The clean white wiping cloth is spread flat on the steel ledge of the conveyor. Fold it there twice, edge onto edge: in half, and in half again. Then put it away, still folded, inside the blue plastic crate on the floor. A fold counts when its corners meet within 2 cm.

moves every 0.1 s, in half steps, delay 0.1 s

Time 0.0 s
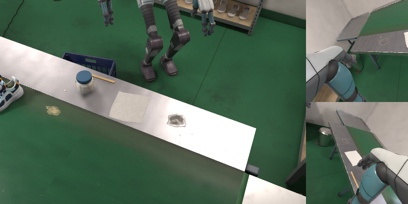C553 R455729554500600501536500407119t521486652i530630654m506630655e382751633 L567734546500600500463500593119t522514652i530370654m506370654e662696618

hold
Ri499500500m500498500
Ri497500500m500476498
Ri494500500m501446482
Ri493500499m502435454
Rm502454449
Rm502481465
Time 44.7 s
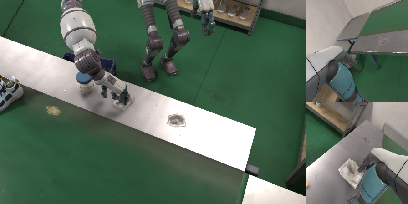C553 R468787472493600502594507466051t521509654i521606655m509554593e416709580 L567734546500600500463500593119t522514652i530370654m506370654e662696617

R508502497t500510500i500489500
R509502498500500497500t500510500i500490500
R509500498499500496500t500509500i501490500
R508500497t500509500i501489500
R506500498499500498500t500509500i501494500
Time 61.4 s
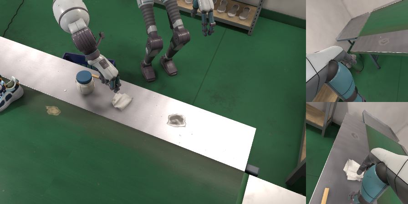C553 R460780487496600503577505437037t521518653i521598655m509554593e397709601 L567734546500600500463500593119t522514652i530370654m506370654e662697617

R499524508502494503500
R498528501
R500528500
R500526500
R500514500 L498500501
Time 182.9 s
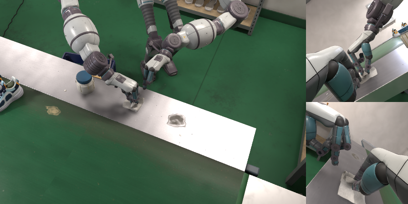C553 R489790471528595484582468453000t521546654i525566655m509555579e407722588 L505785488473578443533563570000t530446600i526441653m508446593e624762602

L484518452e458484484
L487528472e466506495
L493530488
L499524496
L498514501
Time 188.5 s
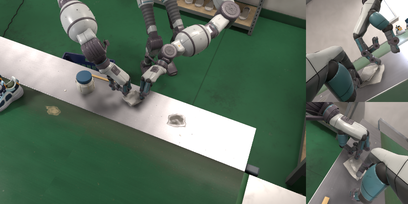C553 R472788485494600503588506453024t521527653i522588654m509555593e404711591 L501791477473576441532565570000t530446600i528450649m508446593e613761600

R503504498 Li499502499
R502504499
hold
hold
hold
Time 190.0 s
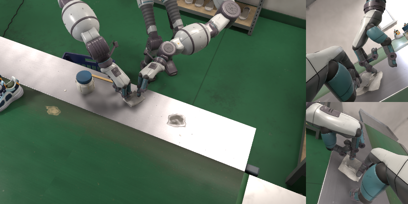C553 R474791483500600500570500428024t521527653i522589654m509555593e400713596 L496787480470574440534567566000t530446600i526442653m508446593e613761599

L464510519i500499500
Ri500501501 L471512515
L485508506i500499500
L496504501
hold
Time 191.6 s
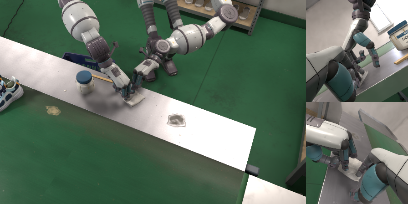C553 R474791483501600500570500428025t521527653i522589654m509555593e400713596 L492792489469574440534567566000t530446600i526439654m508446593e614769603

L506502508
hold
Ri499501501 Li499501499
hold
Li500501500
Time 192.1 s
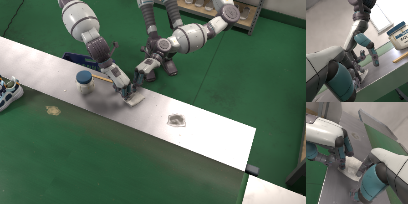C553 R474791483500600500570500428025t521527653i522589654m509555593e400713596 L493792490469574440534567566000t530445600i526440653m508446593e615768603

R499500498 L500502500i500501500
R499496498 Li500502500
R502490499
R502484499
R499482496i500499500 Li500502499
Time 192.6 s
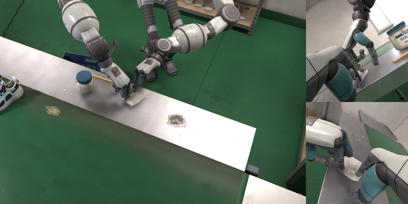C553 R474790483500600500570500428025t521527653i522590655m509555593e400712596 L493792490469574440534567566000t530446600i526440654m508446593e615769603

R498484494
R499490496
R500496497 Li500501500
hold
hold
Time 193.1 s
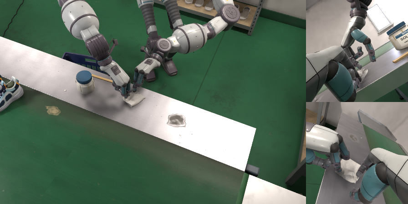C553 R474786482500600500570500428025t521527653i522590655m509555593e400711595 L493792490469574440534567566000t530446600i526440654m508446593e615769603

hold
R494510499
R491520502498498501500 L499500498
R492524503 L494488495
R497522502 L486478488500502500500
R498514501 L478482481
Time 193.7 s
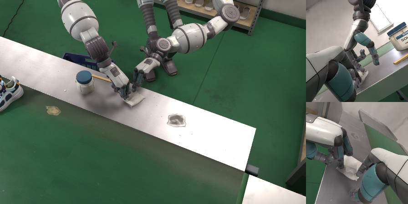C553 R473790483500600500570500429025t521527653i522590655m509555593e400712596 L491790489469574440534567566000t530446600i526441654m508446593e614767602

R500506500 L475498476i500499500
L481516482
R500506500 L493528490e484514502
Ri500500499 L499520498e495512504
L502508503e502506503
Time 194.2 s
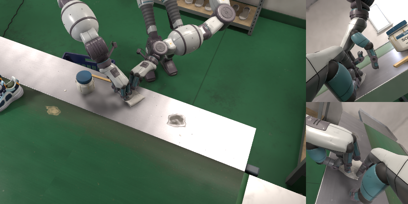C553 R473791483500600499570499429025t521527653i522589655m509555593e400713596 L487792486469574440534567565000t530446600i526440654m508446593e608767601

L504508505i500499500e505506504
L506508505e508504504
L506508505e510504503
Ri500500501 L508506507e510504503
L508506507e511504504
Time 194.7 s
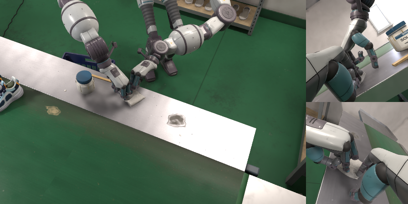C553 R473791483500600499570499429025t521527653i522589654m509555593e400713596 L489792487469574440534568565000t530446600i526438654m508446593e610768602

Ri500500501 L508506507e511504504
L508506507i500501500e512504503
L510506507e512502503
L509504506i500504499e512502503
L506504505i500507498e510502503
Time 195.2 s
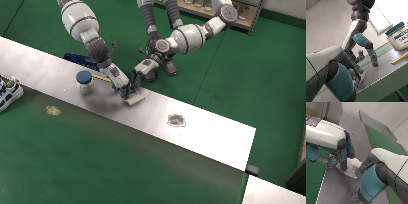C553 R473791483500600499570499429024t521527653i522589655m509555593e400713596 L490792490468574440534568565000t530445600i525436655m508446593e613769602

Ri499501500 L505504504i501507498e507500502
L505504504i501508497e507500502
Le506500501
Li501505498
hold
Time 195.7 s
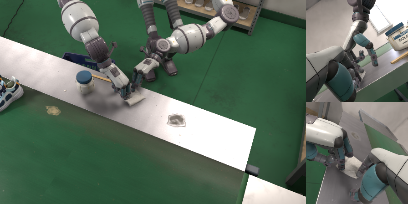C553 R473791483500600499570499429024t521527653i522589655m509555593e400713596 L491792490468574440534568565000t530445600i526440653m508446593e614769603

Li501506498
R499502498i499502500
R499494498 Li501505498
R498484501 Li501506498
R498484511502502499500
R498494524i500499500
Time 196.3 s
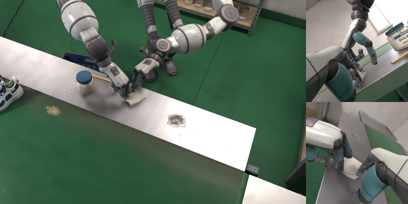C553 R473788483500600499570500429025t521527653i522590655m509555593e400712596 L491792490468574440534567565000t530445600i526441653m508446593e614769603

R500508523 Li500504498
R502516516
R503514508
Li500502499
hold
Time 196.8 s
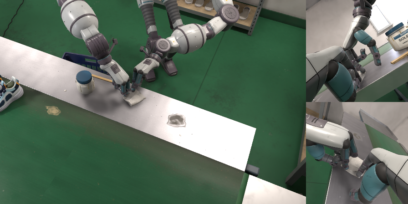C553 R473790488500600500570500428025t521527653i522590655m509555593e397713599 L491792491469574440534567565000t530447600i526441653m508446593e614769603

hold
R500504500 Li500501500
R498506501
R498508501
R500510500 L502502499i500502499
R500510500 L502494496
L500484490500498500500
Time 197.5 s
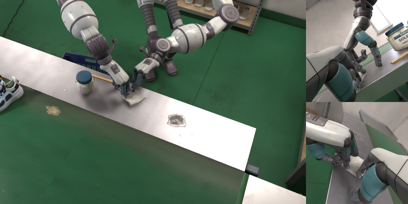C553 R473791488501600500570499428025t521527653i522589655m509555593e397714600 L491792490469574440534567566000t530446600i526442653m508446593e614768602

L494486482i499500500
L488496477i500498501
L491512482i500499500
L496522491e488508501
L500518497e497508502
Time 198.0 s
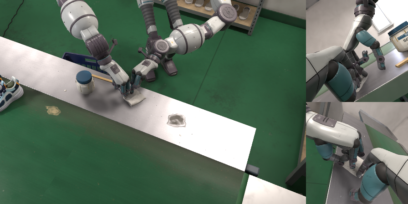C553 R473791488501600499570499428025t521527653i522589655m509555593e397714600 L490792486469574440534567566000t530446600i526441653m508446593e611767601

L501510502i500499500e501504502
L504510502
R499508498 L507508502i500501500
L509508506
L509508506i500501500
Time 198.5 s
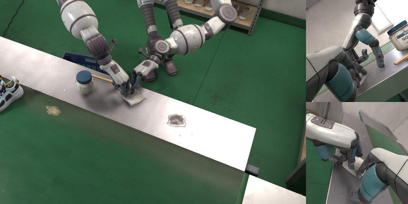C553 R473791488501600499570499428025t521527653i522589655m509555593e397714600 L491792488469574440534568566000t530446600i525437655m508446593e612768602

L508506504i500503499
L508506504i501505498
L508506504i501507498
Li501507498
Li501508497
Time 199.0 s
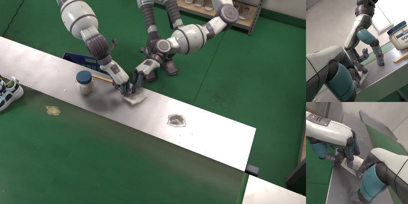C553 R473791488501600499570499428025t521527653i522589655m509555593e397714600 L492792489469574440534568565000t530445600i525436655m508446593e614769603

Li501509497
hold
hold
L506508501i501507497
L507506502i501508497
L507506502
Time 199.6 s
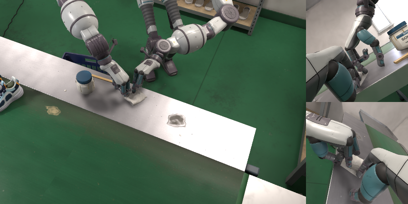C553 R473791488501600500570499428025t521527653i522589655m509555593e397714600 L492792489469574440534568565000t530446600i526439654m508446593e614769603

L505504504i501506498
L504500502
Ri500500499 L504492502
R497502500 L508480511i501505498
R497494500 L518470521i500503499e533480500
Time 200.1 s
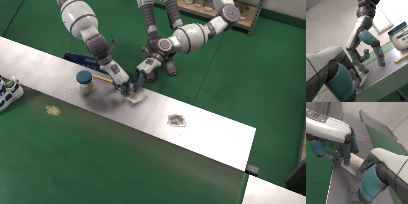C553 R473791488501600500570499428024t522527653i522589654m509555593e397714600 L494791490469574440534567566000t530446600i526442653m508446593e617768603

R502482499501500502500 L540466530i500499500e555476506
R503472498i500500501 L564470535i500498501e574480515
R501470492 L577478535500500500500e582486523
R498472487 L577486532e580488527
R497484490 L565492526
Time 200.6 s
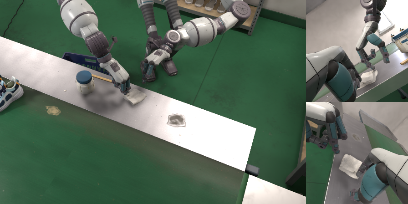C553 R473786487500600500570500428025t521527653i522590655m509555593e397712599 L506783498469574440533568566000t530446600i526441654m508446593e632764606

L550498520
R500500500 L526500511
hold
L500502500
hold
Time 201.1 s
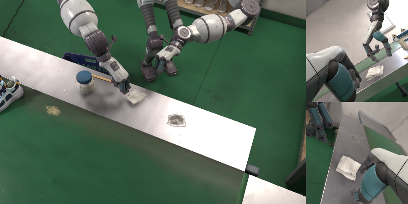C553 R473784486500600500570500428025t521527653i522589655m509555593e398712599 L517782502469574440533568566000t530446600i526441654m508446593e643764611

L502500499
R500500500
R514502499499502498500 L500500500
R542508499495508496500
R556510498494510495500
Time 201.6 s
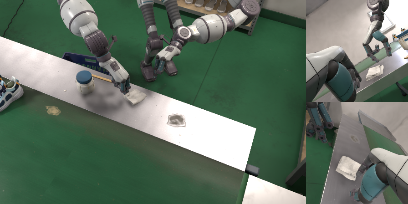C553 R475784486501600500569499427025t521527653i522589655m509555593e398711598 L517782502469574440534567566000t530446600i526441654m508446593e643763611

R554508499494510495500
R537506499495508496500e507504490
R517502500
hold
hold
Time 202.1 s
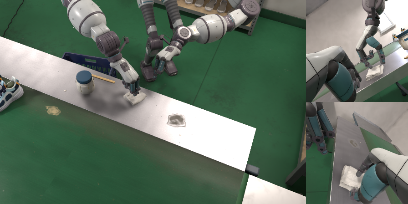C553 R485786485503600495564494423025t521527653i522589655m509555593e400711596 L517782502469574440533567566000t530446600i526441654m508446593e643763611

R500502500 L500500500
R500506500
R498510501
R498512501
R500512500
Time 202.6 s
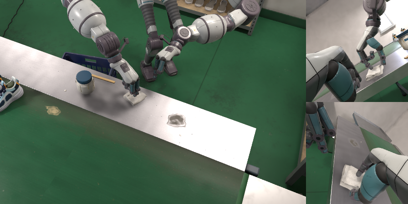C553 R485788485504600495564494423025t521527653i522589655m509555593e400711596 L517782502469574440534567566000t530446600i526441654m508446593e643763611

R500512500
R500512500
R500512500
R500510500
R500510500
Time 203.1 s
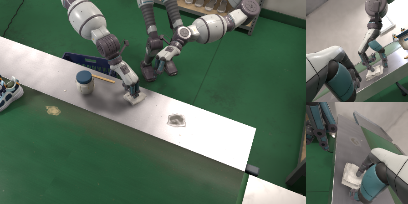C553 R485791485504600495564494423025t521527653i522589655m509555593e400712596 L517782502469574440534567566000t530446600i526441654m508446593e643763611

R500500500
hold
hold
hold
hold
hold
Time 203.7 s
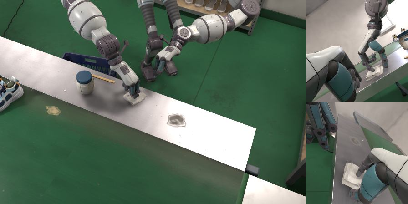C553 R485791485504600495564494423025t521527653i522589655m509555593e400712596 L517782502469574440533567566000t530446600i526441654m508446593e643763611

R500506500
R500512500
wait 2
R499512498t501499501
hold
R499512498499500498500t501500501i500498500
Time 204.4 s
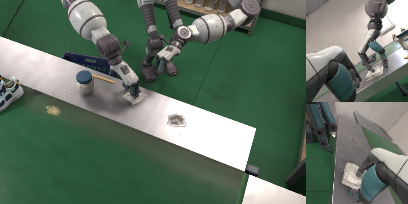C553 R485791485503600496564495423024t521527653i522589655m509555593e401712595 L517782503469574440533568566000t530446600i526441654m508446593e643763611

Rt500504500i500495500
Rt500505500i500495500
Rt500506500i500494500
Ri501494500
Rt501507500i501494500
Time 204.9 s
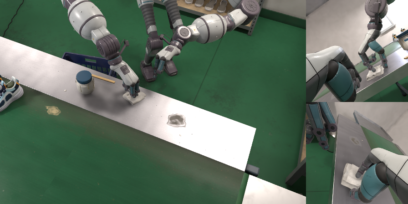C553 R485791486504600496564495423020t521528654i523583655m509555593e401712595 L517782503469574440533568566000t530446600i526441654m508446593e643763611

Rt501507499i501494500
Rt500508499i500495500
Rt500508499i500495500
Ri501494500
Rt500506500i501494500
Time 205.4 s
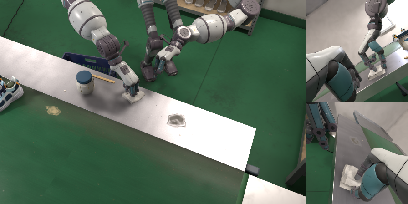C553 R485791485504600496564494423009t521535653i524574655m509555593e401712595 L517782503469574440533568566000t530446600i526441654m508446593e643763611

Rt500506500i501494500
Rt500506500i500494500
Rt501507499i501493499
Rt500508499i501492498
hold
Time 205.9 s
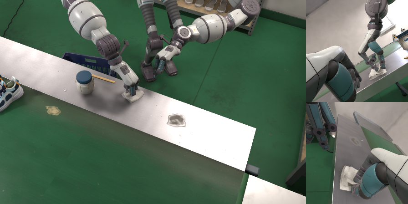C553 R485791485504600495564494423000t521540654i525564655m509555593e401712595 L517782503469574440533568566000t530446600i526441654m508446593e643763611

Rt500506500
R500512500t500506500
Rt500507499
Rt500509499
Rt501509499
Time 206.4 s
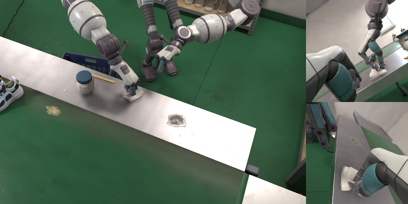C553 R485791486504600495564494423000t521543654i525564655m509555593e400712595 L517782503469574440533568566000t530446600i526441654m508446593e643763611

Rt501509498i500496499
Rt502518494i502486495m500500497
Rt503527490i504476490m500499496
Rt504529489i505474489m500499496
Rm500500496
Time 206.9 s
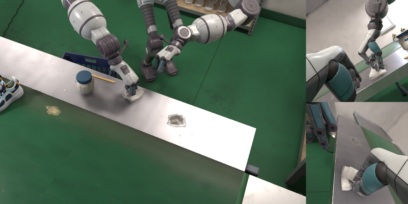C553 R485791485504600495564494423000t521546654i526563655m509554589e400712595 L517782503469574440533568566000t530446600i526441654m508446593e643763611

Rt504530488i504475488m500500496
Ri505475488m500500496
Rm500500496
Rt504530489i505474488m500500496
Rm500500496 L513490498
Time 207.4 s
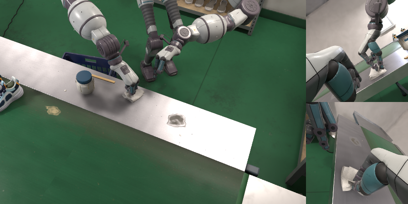C553 R485791486504600495564494423000t520546654i525564655m509554583e400712595 L517782503469574440533568566000t530446600i526441654m508446593e643763611

Rm500501497 L536470495
R499512498500502500500m500501498 L559454498
R499512498500508500500m500501498 L572444506e564444519
R500512500500516500500m500501499 L579444515e572438526
R500512500500520500500 L580446523503498500500e571442531
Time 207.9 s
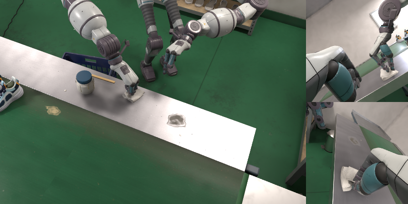C553 R485791485504600495560493420000t520547654i525564655m509555579e400712596 L531771503469573439533568565000t530446600i526440654m508446593e652756613

R500512503500522500500 L579450528504496499500e568444534
R501512504501526502500 L580448530508492497500e565438536
R502512506501528502500 L580450533510490497500e561434537
R506512508500530500500 L580450533510488497500e556432538
R508512511500532500500 L578456534515484496500e552432539
